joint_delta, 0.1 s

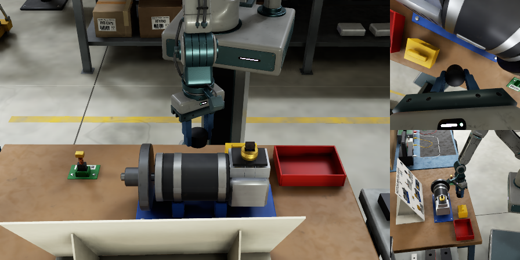R joints -2 38 10 116 -13 26 -25, 502 80 93, 0 1 -100, 73 -69 0, 42. Torso joints 570. Camera 1317 315 741, -77 -23 -60, -29 96 0

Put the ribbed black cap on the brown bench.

R446560427501575432675490
